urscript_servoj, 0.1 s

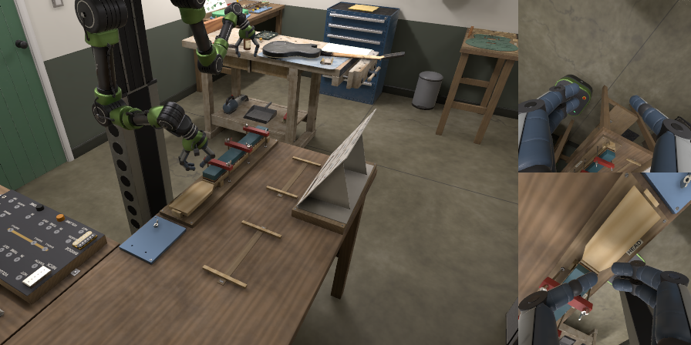R joints 5 -18 126 31 -82 132, 387 -189 1007, 0 1 -100, -69 -73 -1, 17, tips 0 -18 130, 12 17 131, -12 17 131. L joints 98 19 110 39 -108 131, 78 701 1147, 0 0 -100, 87 50 0, 71, tips 0 45 145, 12 -43 146, -12 -44 146. Torso joints 782. Base. Camera 1129 -1088 1787, -39 72 -57, 88 48 2
servoj([0.0913, -0.3063, 2.2058, 0.5450, -1.4397, 2.2964]) # right
rq_move(220) # right
set_thumb([0.000, -0.018, 0.130]) # right
set_index([0.012, 0.017, 0.131]) # right
set_middle([-0.012, 0.017, 0.131]) # right
servoj([1.7129, 0.3357, 1.9263, 0.6760, -1.8783, 2.2885]) # left
rq_move(111) # left
set_thumb([0.000, 0.045, 0.145]) # left
set_index([0.012, -0.043, 0.146]) # left
set_middle([-0.012, -0.044, 0.146]) # left
set_torso([0.782])
set_base([0.000, 0.000, 0.0000])

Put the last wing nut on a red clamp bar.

servoj([0.3011, -0.2988, 2.1733, 0.5528, -1.4413, 2.2425]) # right
rq_move(219) # right
set_thumb([0.000, 0.046, 0.145]) # left
set_middle([-0.012, -0.043, 0.146]) # left
set_base([0.000, 0.000, 0.0003])
